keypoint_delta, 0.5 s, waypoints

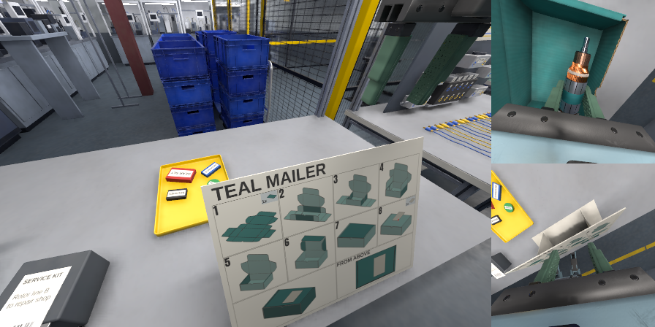R 203 75 227, 0 100 0, 100 0 1, 55. L -652 330 -24, 0 100 1, 49 0 -87, 35. Base. Head 0 41. Camera 434, 0 66 75, 100 0 0

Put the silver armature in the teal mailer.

R501500500 L500581501494501509504501490
